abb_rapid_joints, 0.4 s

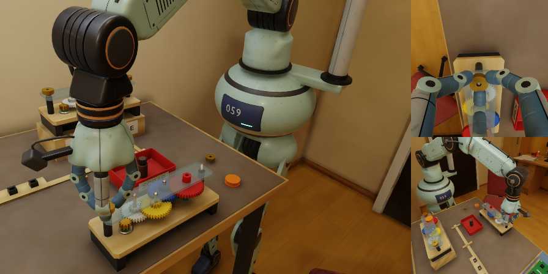R joints -9 60 51 -1 64 141, 661 98 105, 0 -1 -100, -66 -75 1, 19, tips 0 -18 146, 15 9 146, -15 9 146. Torso joints 304. Base. Camera 902 434 452, -73 -49 -48, -60 80 10
MoveAbsJ [-8.5,59.7,50.8,-1.4,63.9,140.6], vmax, fine, tool0;
g_MoveTo 19.4;
Set_thumb [0.0,-18.1,146.5];
Set_index [15.3,8.7,146.4];
Set_middle [-14.9,9.0,146.2];
Set_torso [304.5];
Set_base [0.0,0.0,0.0];

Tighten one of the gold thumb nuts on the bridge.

MoveAbsJ [-8.5,60.1,50.0,-1.2,64.6,169.2], vmax, fine, tool0;
g_MoveTo 4.4;
Set_thumb [0.0,-6.8,142.0];
Set_index [0.6,1.7,138.6];
Set_middle [-2.7,-1.1,138.4];
Set_base [0.0,0.1,0.0];
